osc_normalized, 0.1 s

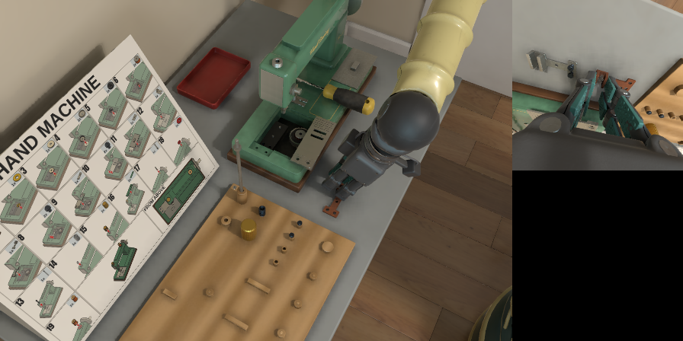R 744 48 29, 33 -8 -94, 23 97 0, 17. Base. Camera 727 605 840, 17 -54 -82, -96 -29 -1

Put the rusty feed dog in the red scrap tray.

[-0.003, -0.009, 0.048, 0.000, 0.000, -0.007, 0.80, 0.000, 0.000, 0.000]
